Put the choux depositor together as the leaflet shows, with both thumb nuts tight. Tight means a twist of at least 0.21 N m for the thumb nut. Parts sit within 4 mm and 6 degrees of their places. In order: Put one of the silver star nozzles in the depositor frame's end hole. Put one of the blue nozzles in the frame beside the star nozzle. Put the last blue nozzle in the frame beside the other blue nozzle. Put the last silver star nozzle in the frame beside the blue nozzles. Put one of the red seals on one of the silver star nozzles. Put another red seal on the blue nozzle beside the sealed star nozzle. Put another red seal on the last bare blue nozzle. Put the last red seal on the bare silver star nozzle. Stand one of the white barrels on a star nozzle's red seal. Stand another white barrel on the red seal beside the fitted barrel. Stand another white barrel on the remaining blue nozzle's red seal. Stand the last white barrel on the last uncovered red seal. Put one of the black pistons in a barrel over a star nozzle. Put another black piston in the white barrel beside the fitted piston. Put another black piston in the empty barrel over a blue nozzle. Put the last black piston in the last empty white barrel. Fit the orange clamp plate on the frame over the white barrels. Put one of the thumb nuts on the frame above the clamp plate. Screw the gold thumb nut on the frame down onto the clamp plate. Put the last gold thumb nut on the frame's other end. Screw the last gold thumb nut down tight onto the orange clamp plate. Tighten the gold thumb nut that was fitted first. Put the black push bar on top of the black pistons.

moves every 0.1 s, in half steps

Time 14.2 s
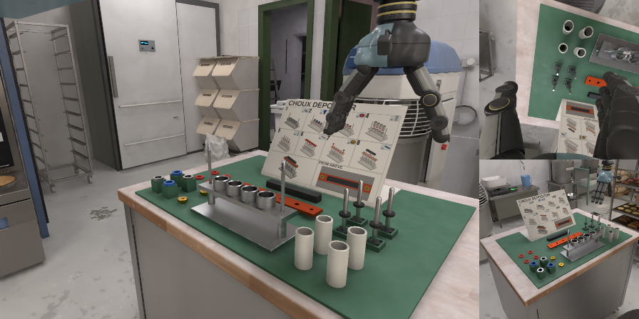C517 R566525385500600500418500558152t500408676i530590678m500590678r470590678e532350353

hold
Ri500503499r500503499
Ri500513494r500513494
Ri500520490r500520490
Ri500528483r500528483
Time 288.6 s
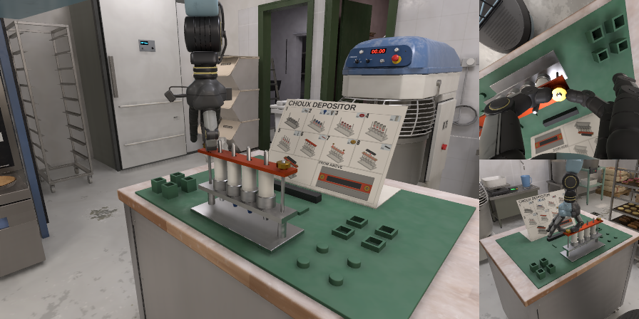C517 R478547440499600505477495597022t500477657i530603673m500521659r470607671e479367402

R502500499500524500500t500517491i500496502r500498501
R500500500500554500500i500495502r500497502
R500500500500576500500r500496502
R500500500500586500500i500496502r500497501
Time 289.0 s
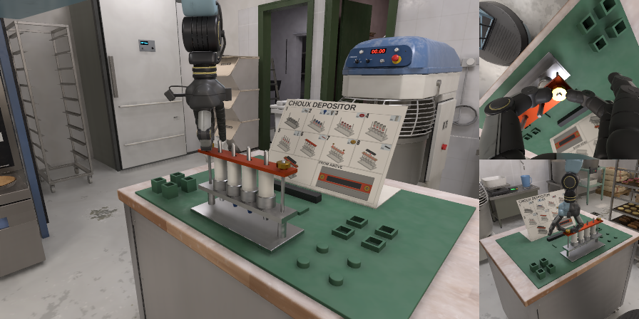C517 R478547440500600505509495600022t500477657i530597675m500522659r470602674e475367403

R500500500500568500500
R500500500502536499500r500498501
Ri500499500r500496502
R500500500500502500500
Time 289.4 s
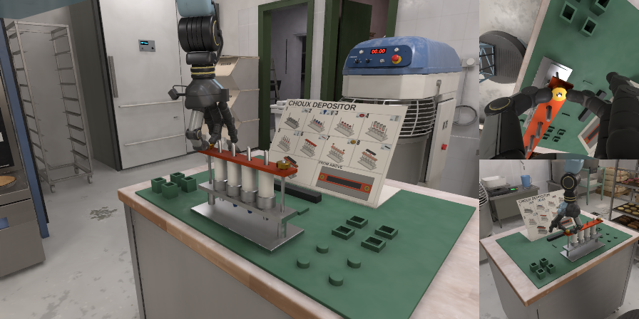C517 R478547440502600505539495592022t500477657i530595676m500522659r470599675e470367403

hold
hold
R500500500500534500500r500498501
R501500502500568500500
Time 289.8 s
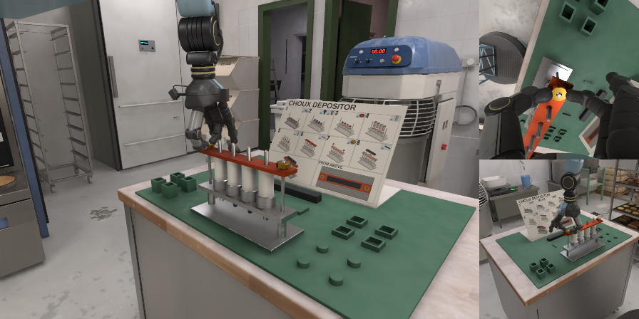C517 R478547440502600505540495592022t500477657i530595676m500521659r470596676e469367403

R501500502500586500500
R501500502500582500500
R501500502500554500500
hold
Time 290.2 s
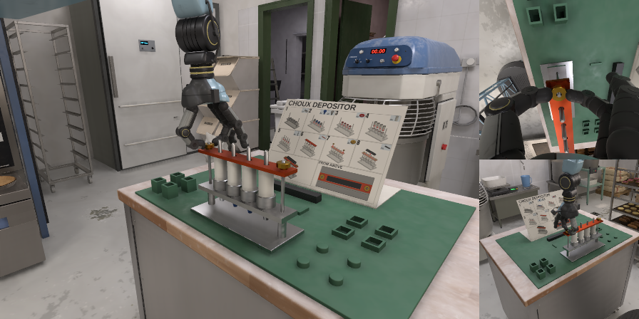C517 R478547440504600503584495555022t500477657i530595676m500521659r470595677e461368404

hold
hold
R503500501500536500500
R503500501500566500500
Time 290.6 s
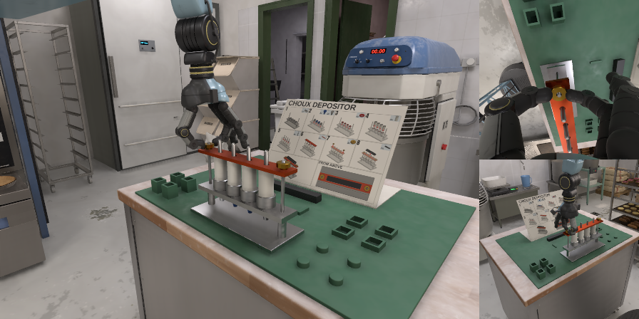C517 R478547440504600503588495547022t500476657i530595676m500521659r470595677e459368405

R501500502499554498500
R501500502499522498500
R501500502500504500500
hold
